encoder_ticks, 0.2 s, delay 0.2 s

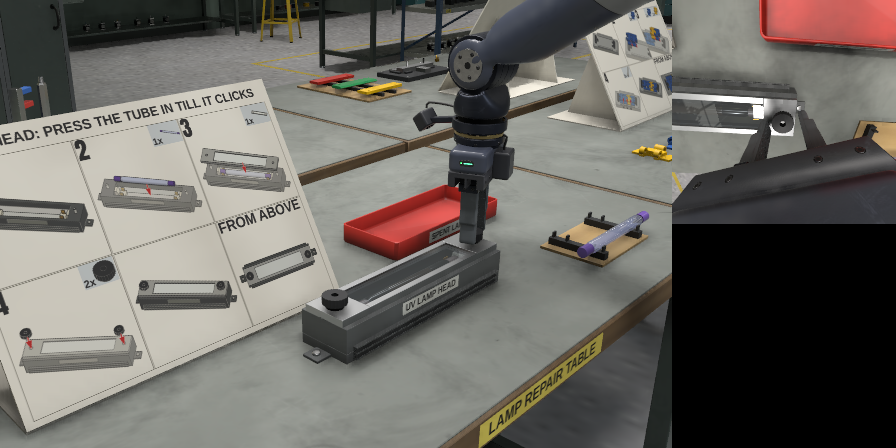R joints 37 38 85 0 57 163, 432 -279 922, 0 0 -100, -34 -94 0, 42. Torso joints 496. Base. Camera 548 700 1316, 7 -93 -37, -100 -7 0
2467,2483,3018,2047,2692,3904,42,496,0,0,2048

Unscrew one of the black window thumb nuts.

2467,2485,3022,2047,2685,3904,42,496,0,0,2048
